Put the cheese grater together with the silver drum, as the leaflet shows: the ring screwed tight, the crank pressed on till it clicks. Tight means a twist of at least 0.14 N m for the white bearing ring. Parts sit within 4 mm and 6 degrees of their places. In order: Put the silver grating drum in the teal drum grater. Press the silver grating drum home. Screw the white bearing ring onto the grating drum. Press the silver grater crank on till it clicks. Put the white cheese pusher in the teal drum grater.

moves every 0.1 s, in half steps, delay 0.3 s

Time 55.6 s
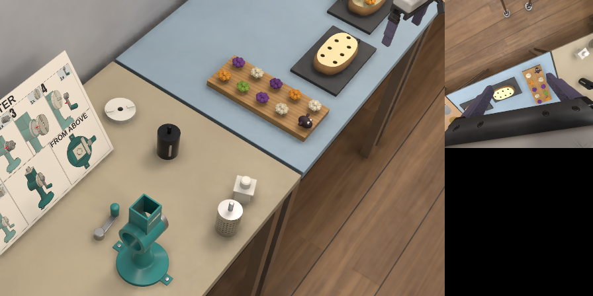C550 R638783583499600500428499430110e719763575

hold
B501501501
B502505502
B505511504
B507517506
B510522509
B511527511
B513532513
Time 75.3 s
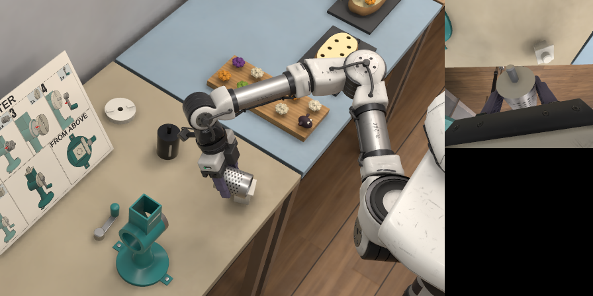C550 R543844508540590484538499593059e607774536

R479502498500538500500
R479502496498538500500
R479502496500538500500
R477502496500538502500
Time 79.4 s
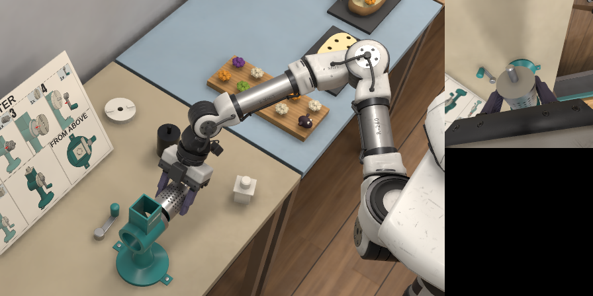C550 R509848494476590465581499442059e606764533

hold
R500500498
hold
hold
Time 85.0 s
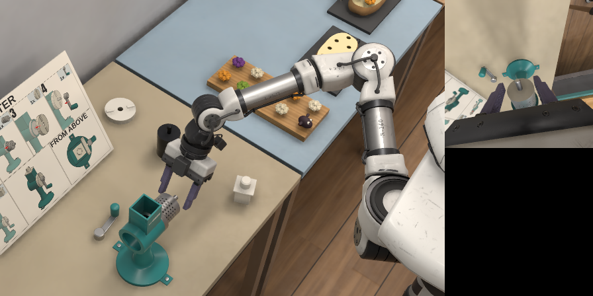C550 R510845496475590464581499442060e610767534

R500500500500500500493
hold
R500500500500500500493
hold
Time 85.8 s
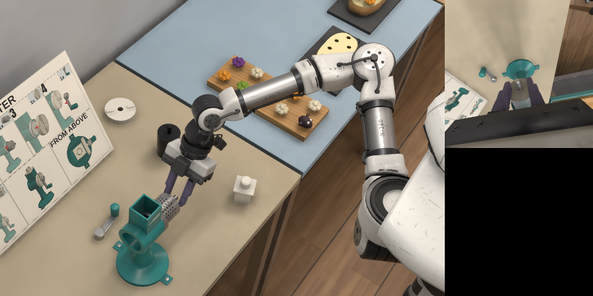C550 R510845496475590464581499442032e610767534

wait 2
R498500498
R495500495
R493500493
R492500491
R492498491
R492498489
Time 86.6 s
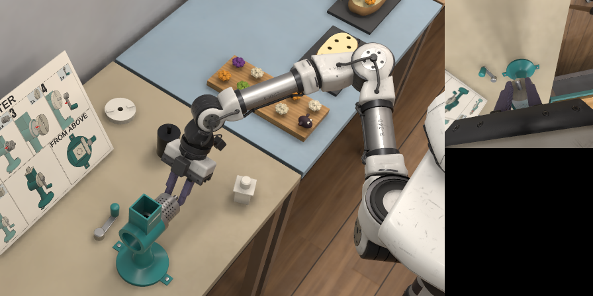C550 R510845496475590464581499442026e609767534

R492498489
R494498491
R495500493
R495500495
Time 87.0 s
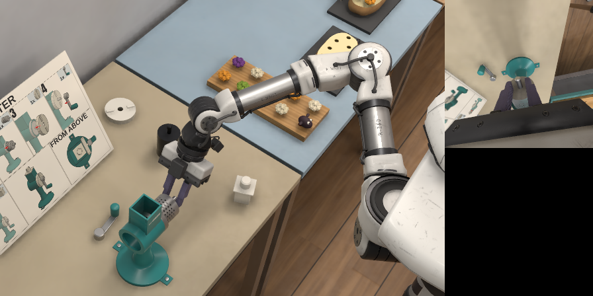C550 R508845494475590464581499442026e607767534

R497500496
R500500498
hold
hold
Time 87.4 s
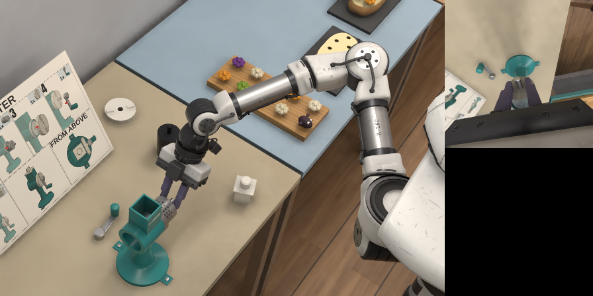C550 R507845492475590464581499442026e606766534

R497500496
R497500494
R494500491
R494500489
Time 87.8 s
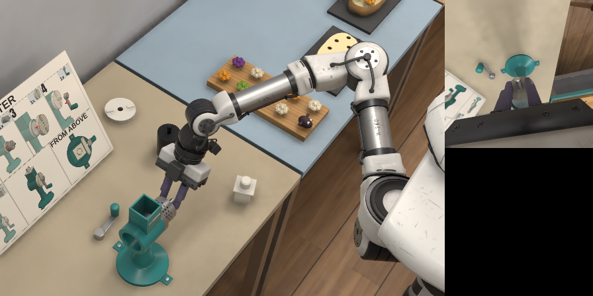C550 R507845492475590464581499442026e606766534

R491498487
R491498487
R489498488
R489500488
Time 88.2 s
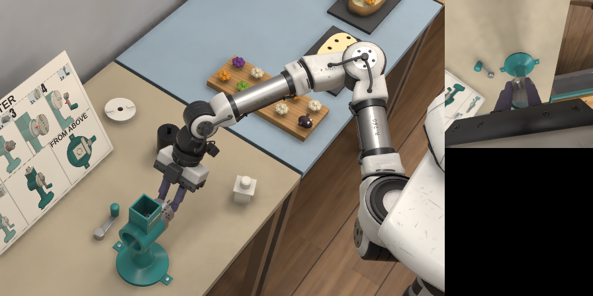C550 R506845490475590464581499442026e604766534

R490500490e490504500
R492500489e492506502
R491498487
R491498487
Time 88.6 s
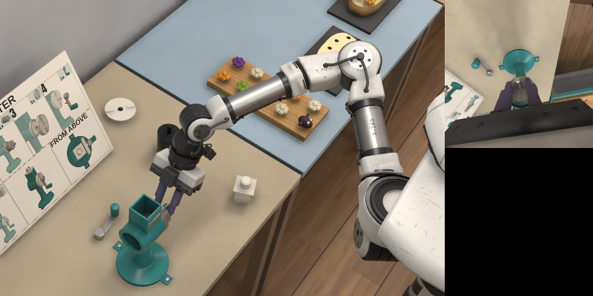C550 R504845487475590464581499442026e601765533

R492500489
R495500493
hold
hold
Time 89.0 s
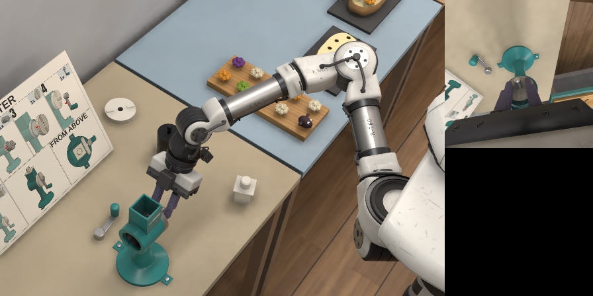C550 R502844485475590464581499442026e599766533

hold
R500500498
hold
R499500496
R497500496
R497500496
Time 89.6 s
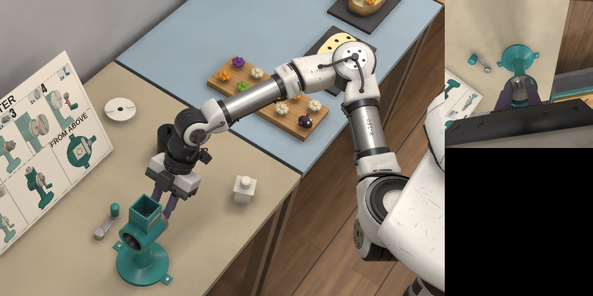C550 R502844484475590464581499442026e598766533

R495500497
hold
hold
hold
R502500502
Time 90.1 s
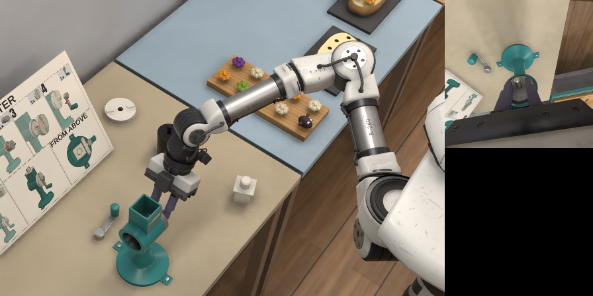C550 R502844484476590464581499442026e598765533

R506498509
R514498520
R520496527
R522494528
R519494525
R514496518500492500500
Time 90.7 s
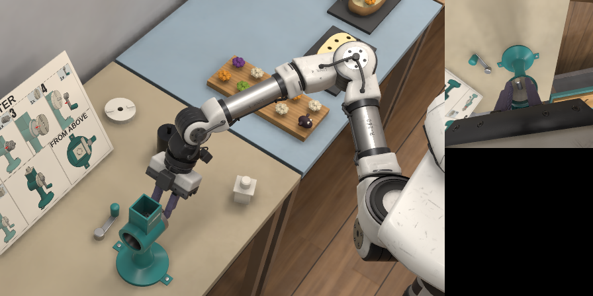C550 R503844486475590464582499442026e600765533

R511498512502484500500
R511498512504472499500
R513498516504464497500
R516498517504460497500
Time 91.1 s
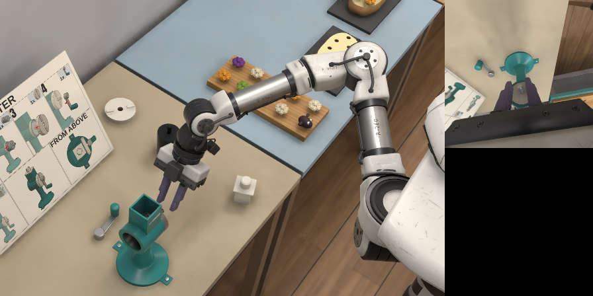C550 R507843491476590463583499445026e605767534

R516498519504460497503
R514496520504460499500
R514496520504460499510
R514496522504460499500
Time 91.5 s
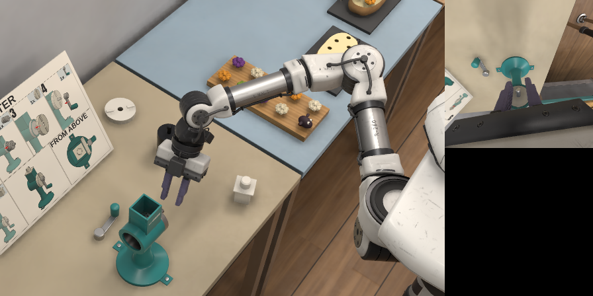C550 R509843494486591461593499464026e604770535

R515496524504460499511
R513498524504460499500
R512498522506460501507
R511498522506460501500
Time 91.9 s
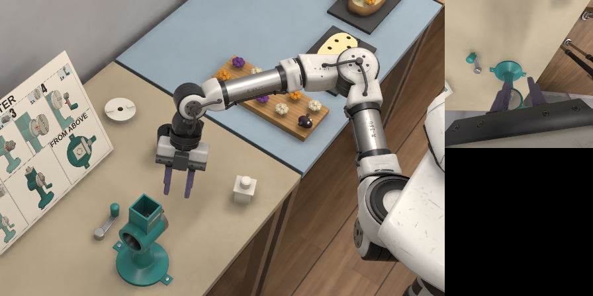C550 R512842498497592461600500491036e602773535

R511496522504460501506
R511498524504460499500
R511498526504460501507
R509498527504460501500
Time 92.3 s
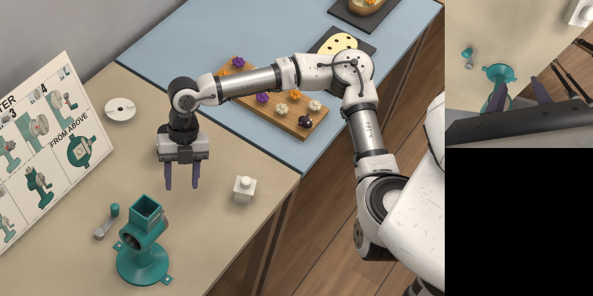C550 R514841503507593465598500520050e599774535

R509498527504460501507
R507500525504460501500
R507500525503460504506
R507498527503460504500
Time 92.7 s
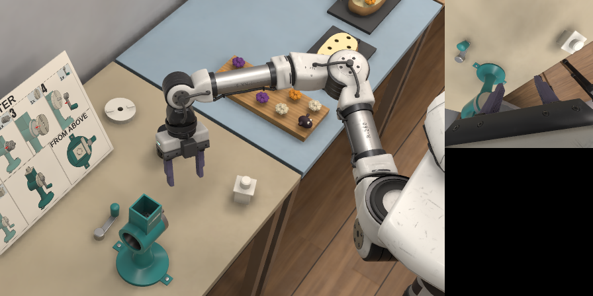C550 R516841508516594471589500546063e597774535

R507498527505460503507
R505498527505460503500
R503498528503460504507
R504498530502460502500
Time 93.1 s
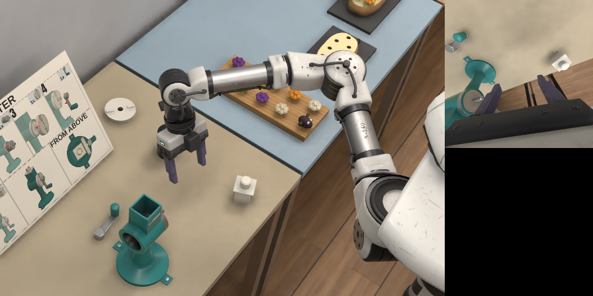C550 R518840514521595478572500569076e595775535

R502498530503460504506
R501500528503460504500
R502500530503460504507
R500500529501460504500
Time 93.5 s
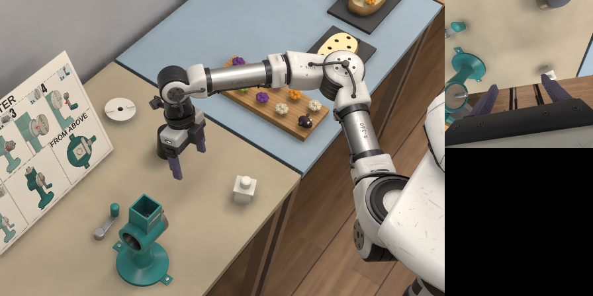C550 R518840520524596488546499589095e594775535

R500500529501460504503
R498500529501460504500
R498500531501460504500
R498500529501462504500
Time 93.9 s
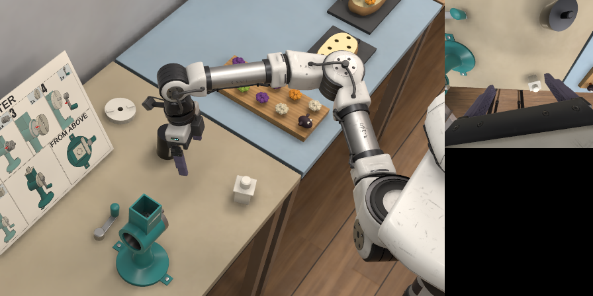C550 R518840525524597495523500597103e595775535

R496500529501462504500
R496500529499460504500
R494502530499460504500
R494502530499460506500
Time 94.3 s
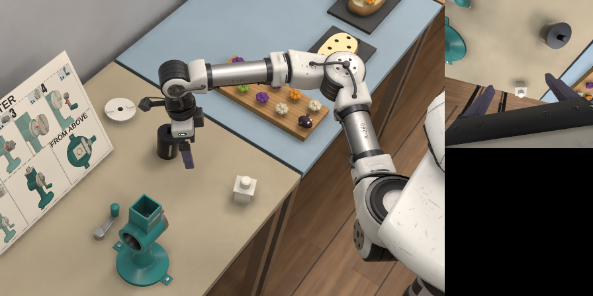C550 R518840531522598502495500600106e596776535

R494500530499460506500
R494500532499460504500
R492502530498460502500
R489504529498460502500
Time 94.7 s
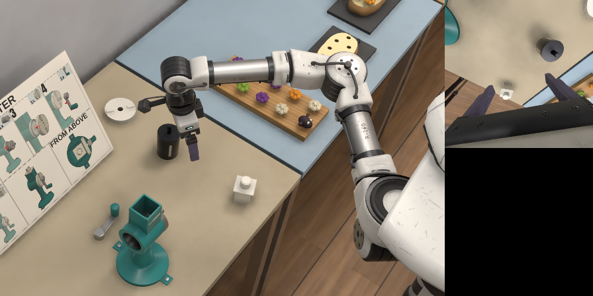C550 R516840537518598506467500594106e597777535

R489502529499460504500
R489500529497460505500
R489502529496460503500
R489504529496460503500
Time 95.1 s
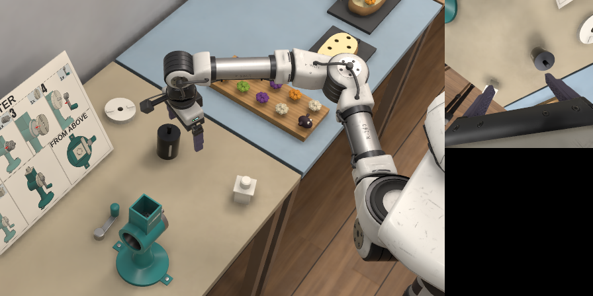C550 R515840543513599509442500581106e598778536

R489506529498460502500
R489504529498460502500
R487504529496460503500
R485504529496460503500
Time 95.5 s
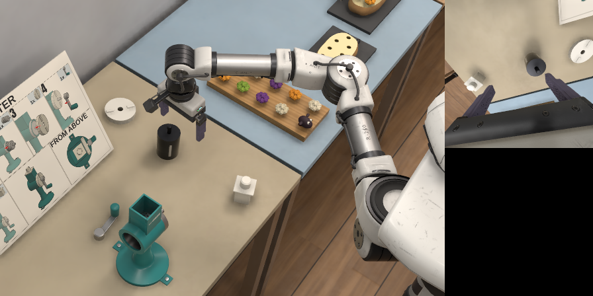C550 R512841549508599510421500562106e598780536

R485504529496460503500
R485504529496460503500
R485502529496460501500
R485504529496460501500
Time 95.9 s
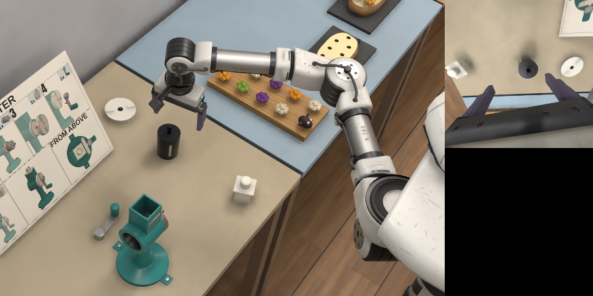C550 R510842555503600509407500537106e597782537

R483504528496460501500
R483506528496460501500
R483504528496460501500
R483504528496460499500
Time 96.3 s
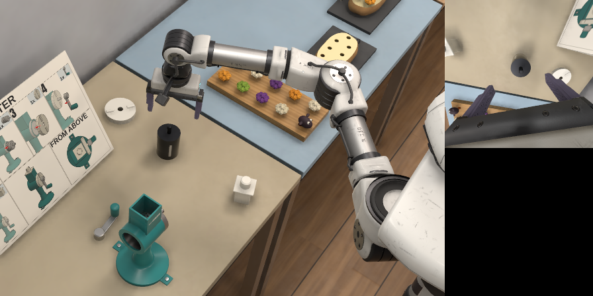C550 R507842560500600507400499509106e594784536

R483504528498460498500
R481506528498460498500
R481506528498462498500
R484504522498468498500
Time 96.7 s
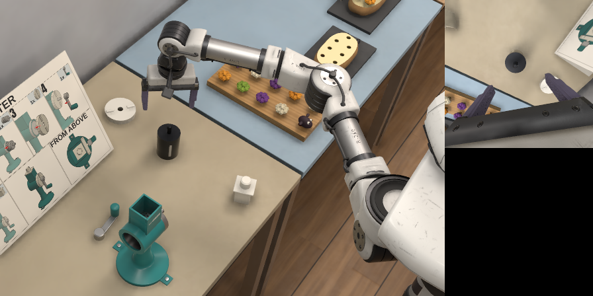C550 R503843567499600503403499478106e587787535

R487504517498476500500
R492502510
R497500505500496500500
hold
